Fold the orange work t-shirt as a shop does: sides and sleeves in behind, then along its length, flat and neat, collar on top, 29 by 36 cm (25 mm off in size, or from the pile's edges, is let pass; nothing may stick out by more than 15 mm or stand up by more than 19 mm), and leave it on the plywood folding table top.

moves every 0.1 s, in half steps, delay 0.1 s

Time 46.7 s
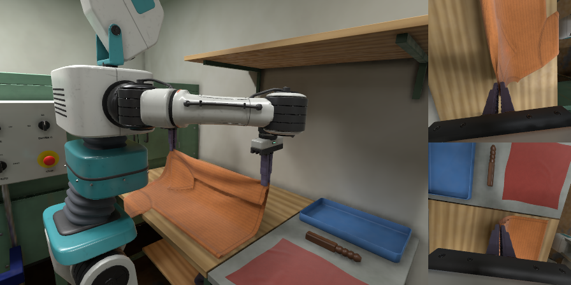C512 R544582444503600503426505433004e531511368 L440582560501600501426501433007e369494544

R527530524502500496500 L528528525504500495500
R530532524502500496500 L529532527504500495500
R531532526502500496500 L529534527504500495500
R531534526502500496500 L531532526504500495500
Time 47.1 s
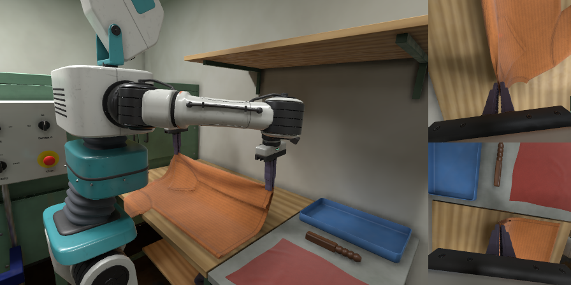C512 R550588449506600505426507433004e531514373 L445588565504600503426505433007e375498544

R531532526504500495500 L531532526506500494500
R530532524 L529532527
R529530523502500496500 L526530526504500495500
R526528522502500496500 L527528524504500495500
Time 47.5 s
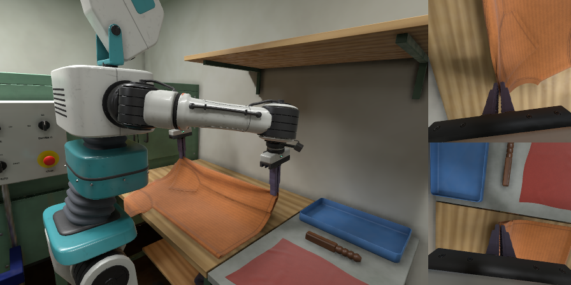C512 R557596456508599507426511433004e531517380 L453596572507600506426509433007e382502545

R522524519 L522524519504500495500
R521520516503500498500 L519520517
R514516513 L513516515503500498500
R508508507501500497500 L507508508
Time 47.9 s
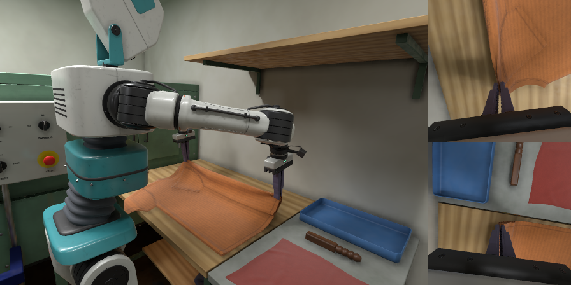C512 R562602460509599509427513433004e531520385 L458602577510599508426513434007e387507544

hold
L500500500
hold
hold
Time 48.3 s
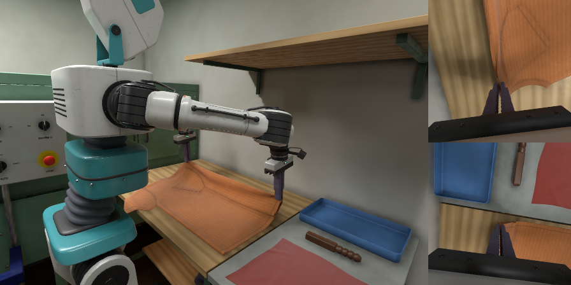C512 R563603461511599509427514433004e530521386 L459603578510599509426514434007e388507544

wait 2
L500498500
R500498500
Re501500497 Le498498501
Re502506496 Le497502499
L500498500
